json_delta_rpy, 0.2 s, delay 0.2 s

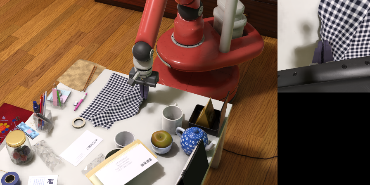R 431 349 39, -1 3 -100, 76 -65 -2, 2. Camera 847 1452 1188, -24 -68 -69, -93 36 -2

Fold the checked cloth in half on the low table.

{"arm": {"position": {"x": 15.9, "y": -25.0, "z": 22.1}, "rotation": {"roll": 1.6, "pitch": 0.8, "yaw": -5.7}, "grip": 0.00}}
